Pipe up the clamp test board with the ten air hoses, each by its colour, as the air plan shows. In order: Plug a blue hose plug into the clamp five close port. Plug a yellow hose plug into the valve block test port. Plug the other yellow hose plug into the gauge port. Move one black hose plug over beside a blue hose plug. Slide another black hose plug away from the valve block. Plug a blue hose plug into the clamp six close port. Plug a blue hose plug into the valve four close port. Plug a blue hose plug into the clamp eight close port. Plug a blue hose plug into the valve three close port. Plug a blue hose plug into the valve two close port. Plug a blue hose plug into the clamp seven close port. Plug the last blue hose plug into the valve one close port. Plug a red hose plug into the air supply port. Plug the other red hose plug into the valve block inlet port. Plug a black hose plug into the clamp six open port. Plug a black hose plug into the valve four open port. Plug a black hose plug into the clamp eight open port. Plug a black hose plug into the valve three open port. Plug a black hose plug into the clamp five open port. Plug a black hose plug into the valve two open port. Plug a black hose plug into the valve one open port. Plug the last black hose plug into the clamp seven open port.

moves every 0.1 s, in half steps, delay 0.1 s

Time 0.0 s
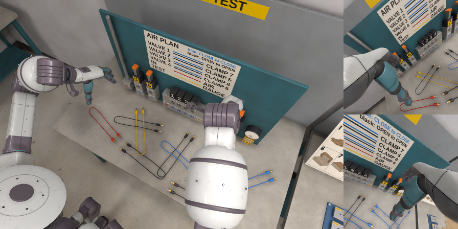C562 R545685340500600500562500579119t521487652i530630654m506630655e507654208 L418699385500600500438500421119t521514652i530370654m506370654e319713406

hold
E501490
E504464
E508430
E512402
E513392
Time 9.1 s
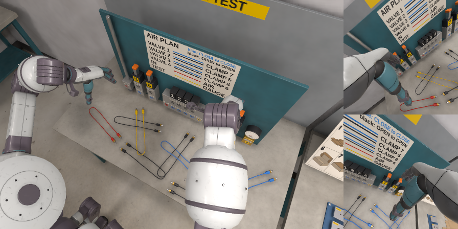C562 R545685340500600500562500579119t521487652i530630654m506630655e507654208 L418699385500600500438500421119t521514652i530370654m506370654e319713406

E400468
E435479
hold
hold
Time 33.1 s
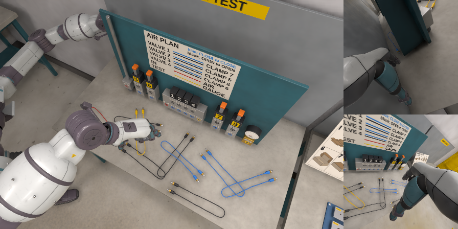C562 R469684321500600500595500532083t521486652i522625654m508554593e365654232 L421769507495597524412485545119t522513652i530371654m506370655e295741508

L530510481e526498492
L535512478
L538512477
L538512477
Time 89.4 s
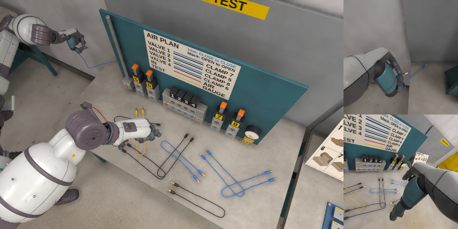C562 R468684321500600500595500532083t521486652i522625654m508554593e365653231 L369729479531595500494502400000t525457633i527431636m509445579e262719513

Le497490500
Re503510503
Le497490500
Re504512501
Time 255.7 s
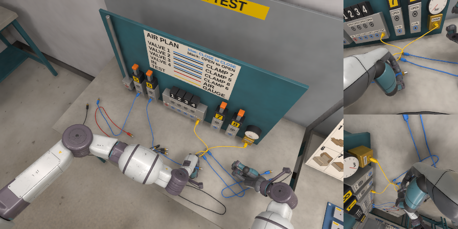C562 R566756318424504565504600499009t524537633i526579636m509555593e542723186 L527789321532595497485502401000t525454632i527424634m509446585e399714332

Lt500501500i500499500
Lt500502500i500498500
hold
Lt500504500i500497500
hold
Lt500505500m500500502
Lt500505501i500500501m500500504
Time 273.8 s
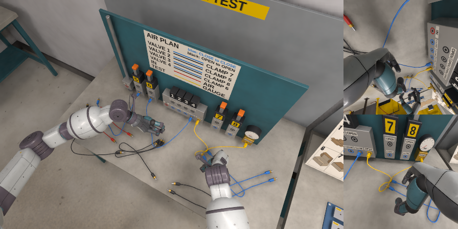C562 R540770325470595513574514566035t523520640i523596641m509555593e544716184 L486757363596507472506400497009t524463633i526421635m509446593e331751339

R493504504 L500504500498500497500
hold
R500500500
hold
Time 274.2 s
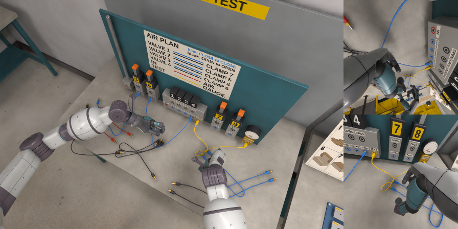C562 R539771326472595514572511569035t523520640i523596641m509555593e544716183 L486757363596504471504400499009t524463633i526421635m509446593e331752338

R499502503
R492516511
R484532520501500497500e497510520
R480544525 L501500502
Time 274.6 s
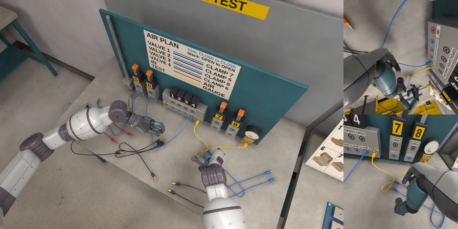C562 R538774328473595515572510568035t523520640i523596641m509555593e543717186 L486757363596504471504400499009t524463633i526421635m509446593e331752338

R481544527
R488542516 L500500500
R497534506
R500526500
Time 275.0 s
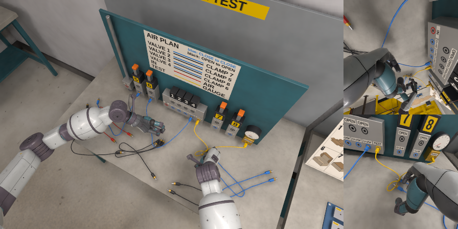C562 R535782331473595515572510568035t523520640i523596641m509555593e542721189 L486757363596504471504400499009t524463633i526421635m509446593e331752338

R496518497
R491510489500498500500
R489504476500496500500
R486500462500494500500
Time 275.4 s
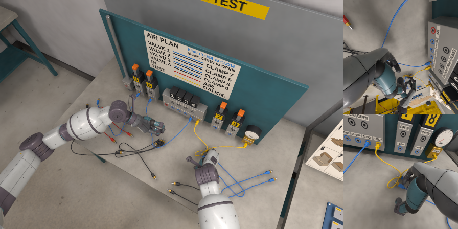C562 R534785329473595514571510569035t523520640i523596641m509555593e542722187 L486757363596504471504400499009t524463633i526421635m509446593e331752338

R484500451500492500500e505484456
R482500446500490500500
R481502444500490500500
R479502445500490500500
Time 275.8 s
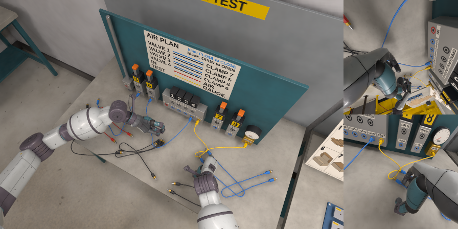C562 R530785319473595513567509574035t523520640i523596641m509555593e543719177 L486757363596504471504400499009t524463633i526421635m509446593e331752339

R480500447499492503500
R485500453499492503500
R490500462498494501500
R495500478500496500500
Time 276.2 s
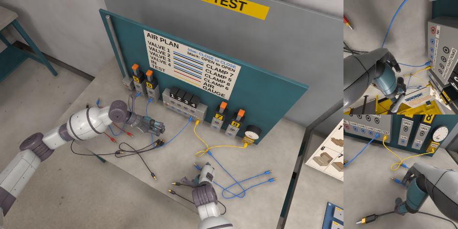C562 R527785309472595512563509577035t523520640i523596641m509555593e543717168 L486757363596504471504400499009t524463633i526421635m509446593e331752339

hold
hold
hold
R501492502
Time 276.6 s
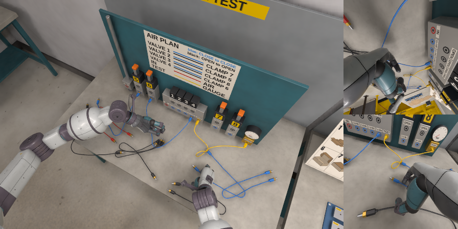C562 R527785308472595511562509578035t523520640i523596641m509555593e543716167 L486757363596504471504400499009t524463633i526421635m509446593e331752339

R506480506
R529470518500508500500e503488514
R553470534500516500500
R570476557500522500500
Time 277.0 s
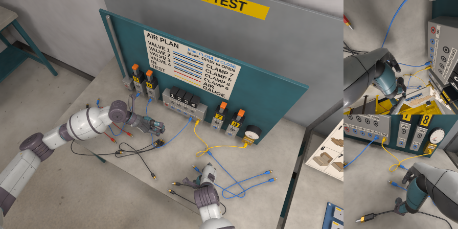C562 R532780311472595513566509574035t523520640i523596641m509555593e543715170 L486756363596504471504400499009t524463633i526421635m509446593e331751338

R570490573498526501500
R563500584500526500500
R548510583499522498500e496518584
R523520567501516497500
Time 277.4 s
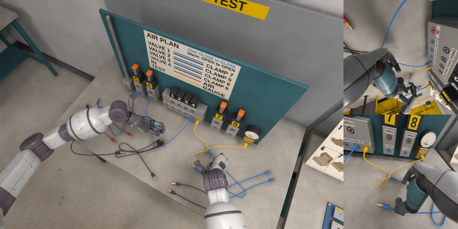C562 R545780327474595517577511562035t523520640i523596641m509555593e543719185 L486757363596504471504400499009t524463633i526421635m509446593e331752338

R500526553501512497500
R481528540501508497500
R475522537
R478512526
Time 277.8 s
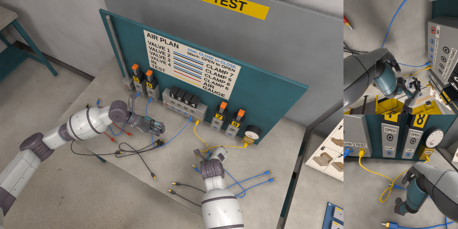C562 R543784337475595518581510558035t523520640i523596641m509555593e542723195 L486757363596504471504400499009t524463633i526421635m509446593e331752338

R484506513
R486500496502496499500
R485500481500492500500
R485500469500486500500
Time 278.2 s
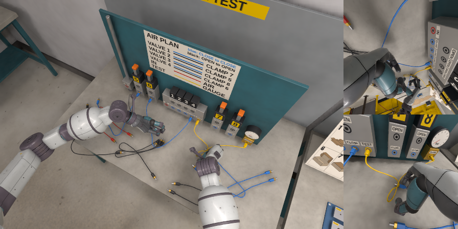C562 R540785337476595518580509560035t523520640i523596641m509555593e541723195 L486757363596504471504400499009t524463633i526421635m509446593e331752338

R482500464500484500500e506486462
R483498461500484500500
R482496464500488500500
R489500476
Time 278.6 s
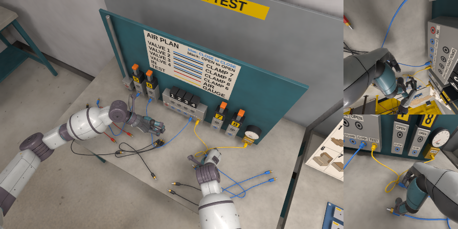C562 R536784329475595515573509568035t523520640i523596641m509555593e542721188 L486757363596504471504400499009t524463633i526421635m509446593e331751338

hold
hold
hold
hold
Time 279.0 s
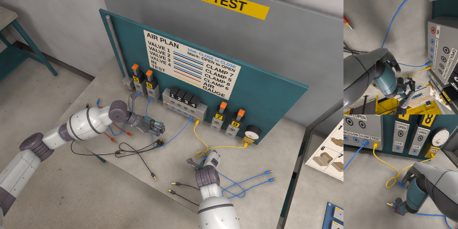C562 R536785328474595515573509568035t523520640i523596641m509555593e543721186 L486757363596504471504400499009t524463633i526421635m509446593e331752338

R503490498
R507480496
R515474494
R518476495
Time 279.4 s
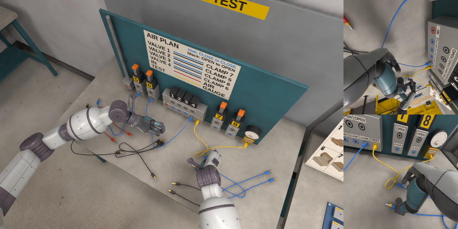C562 R537782328474595515573509568035t523520640i523596641m509555593e543720186 L486757363596504471504400499009t524463633i526421635m509446593e331751338

R514484497
hold
hold
hold
R505500502502500499500t501503494i501497494
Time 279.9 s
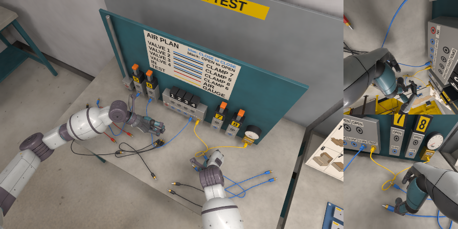C562 R539780327474595515573509568035t523520640i523596641m509555593e543719185 L486757363596504471504400499009t524463633i526421635m509446593e331752338

R512498500505500497500t502507494i502493494
R515498498507502496500t501509495i502491496
R515500498508504493500t500510498i501490499
R513502499508502493500t500507499i501490500
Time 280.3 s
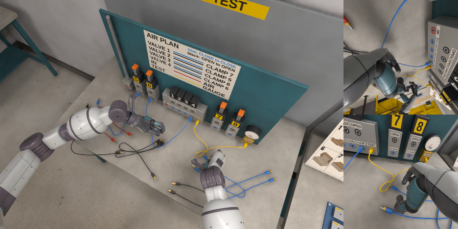C562 R542779327477595519574504567020t524529634i525586636m509555593e543719183 L486757363596504471504400499009t524463633i526421635m509446593e331751338

R514502501506502494500i500494500
R516502500506502494500t501504500i501496500
R515500498506502494500t500499500i500499499
R508500498505502497500t500499499i501495498m500500499
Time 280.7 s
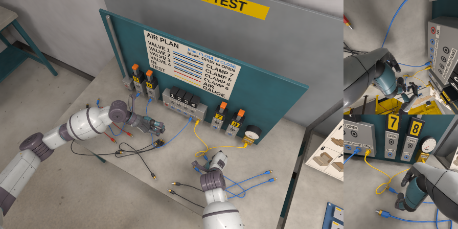C562 R545780327481595524575498567012t524535633i526580635m509555593e543720181 L486757363596504471504400499009t524463633i526421635m509446593e331752338

Rt500498500i500499500m500500501
Rt500503500
Rt500504501m500500501
Rt500501500i500499500
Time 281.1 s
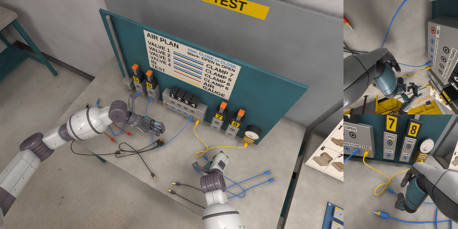C562 R545779327481595525575497566011t524535633i526578635m509554593e543720181 L486757363596504471504400499009t524463633i526421635m509446593e331752338

Rt501504498i501495498m500500497
R501502502500502500500t500502500i500501500m500500499
R494508510500512500500i500502500e500502516
R487514518500524500500m500500501
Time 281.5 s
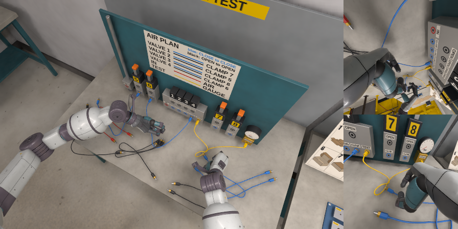C562 R545780328482595525577497564008t524538633i526578635m509554592e543720182 L486757363596504471504400499009t524463633i526421635m509446593e331752338

R481516524499530498500m500500501
R482518526499532498500
R481520527499532498500
R484520525499530498500
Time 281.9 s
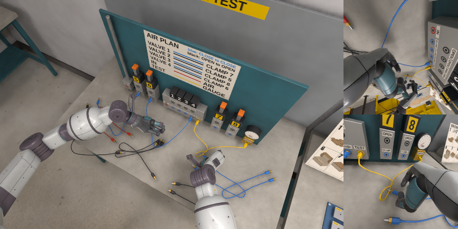C562 R541784333488595529589497546008t524538634i526579635m509554593e541725190 L486757363596504471504400499009t524463633i526421635m509446593e331752338

R490520515499520498500
R497522506
R500520500
R499516498
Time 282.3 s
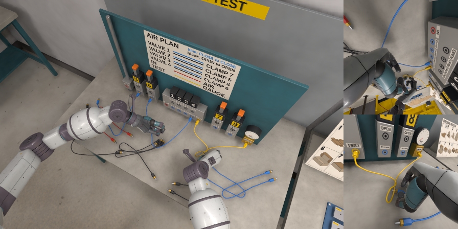C562 R540788335491595529592497538008t524538634i526579635m509554593e540728195 L486757363596504471504400499009t524463633i526421635m509446593e331752338

hold
R500504500
hold
hold
Rt500502499i500499500
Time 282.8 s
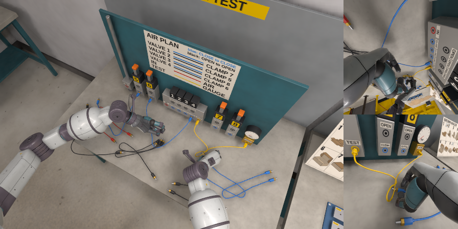C562 R540789335491595529592497538008t524538634i526579635m509554593e540729195 L486757363596504471504400499009t524463633i526421635m509446593e331752338

Rt500505500i500496501
hold
Ri501495500
Rt500503500i501494500
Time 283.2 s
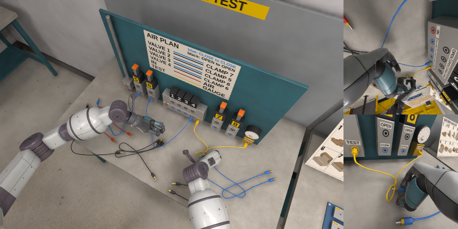C562 R540789335491595529592497538001t524542634i527575636m509554593e540729195 L486757363596504471504400499009t524463633i526421635m509446593e331752338

Ri501494500
Rt500499499i500499499
Rt500501498i500498498m500500498
Rt500503498m500499496
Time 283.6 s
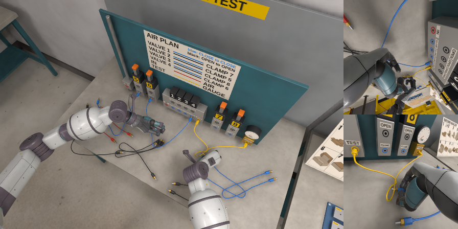C562 R540789335491595529592497538001t524542633i527572635m509554593e540729195 L486757363596504471504400499009t524463633i526421635m509446593e331752338

Rt500504499i500497499
Rm500500496
Rm500500496
R500496500i501497499m500500496
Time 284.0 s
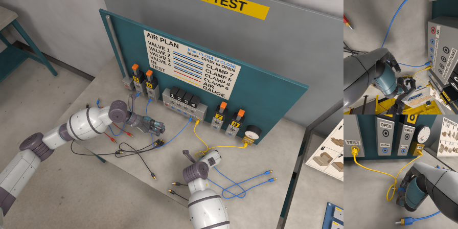C562 R540789335491595529592497538000t524543633i527572635m509554587e540729195 L486757363596504471504400499009t524463633i526421635m509446593e331752338

R502494499t501504498m500500496
R505492493m500500496e505488493
R508492486t500503499m500501497
R510490481t500502499i500498499m500501500
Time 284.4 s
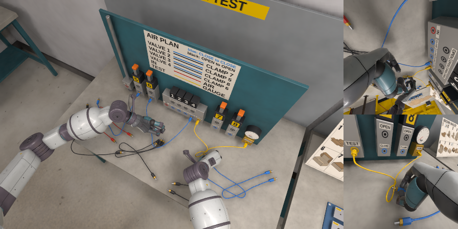C562 R541788334491595529592497538000t525544633i528571635m509554582e541727193 L486757363596504471504400499009t524463633i526421635m509446593e331752338

R510488481m500500502
R513484482
R510480485m500500502
R506476490
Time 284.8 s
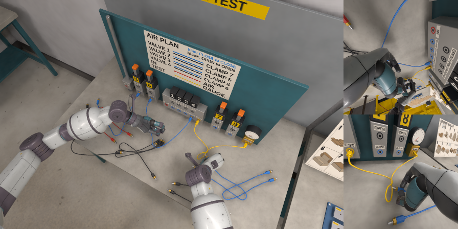C562 R543784330491595529592497538000t524543633i527571635m509554584e541725189 L486757363596504471504400499009t524463633i526421635m509446593e331752339

R503478494
R501484497
hold
hold
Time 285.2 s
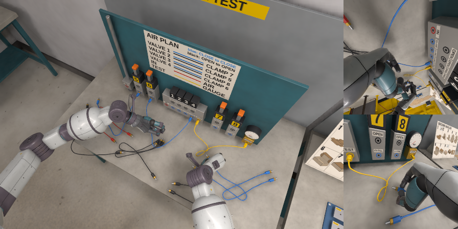C562 R544781329491595529592497538000t524543633i527571635m509555585e542724188 L486757363596504471504400499009t524463633i526421635m509446593e331752338

hold
R505490497499508503500t500504498i500496498m500500499
R509478495499516507500m500500497
R511468496497524511500t500505498i501495498m500500496
R512466498495530512500m500500496e501486527
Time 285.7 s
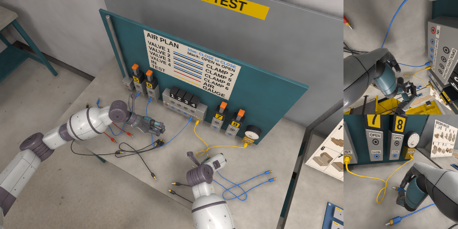C562 R545778329490595530595500531000t524544633i527571635m509555583e542724190 L486757363596504471504400499009t524463633i526421635m509446593e331752339

R516466500495532512500m500501497
R517468502496532514500t500506498i501494497
R516476505494532515500t501507497i501493496
R519478510494532515500t501508497i502492496m500500499
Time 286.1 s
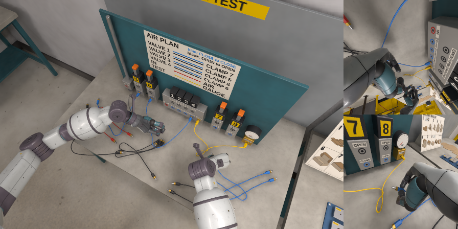C562 R548772329488595530599510509000t524544633i527571636m509556579e542722196 L486757363596504471504400499009t524463633i526421635m509446593e331752338

R519484514495532512500t501509496i502491495
R519488514495532512500i502490494
R519494517498532513500i501490495
R522498522501532513500t500507497i501491496e490500544
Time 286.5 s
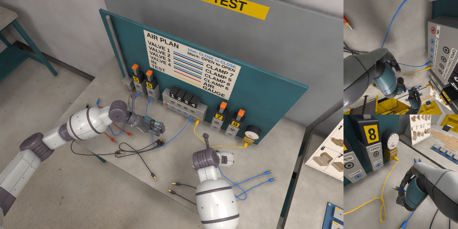C562 R552769331485594530597520486000t525545633i527571636m509556579e540722204 L486757363596504471504400499009t524463633i526421635m509446593e331752338

R528502535504532511500t501508496i502490495
R538504548506530510500t501509496i502490494
R540510556508528510500
R540512556507524508500e481504561
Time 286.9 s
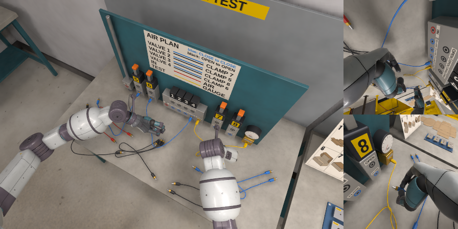C562 R558769339484592536590529467000t525545633i527571636m509556579e537724215 L486757363596504471504400499009t524463633i526421635m509446593e331752338

R531510544506518506500
R521504530504514503500
R510500515
Rt501508496
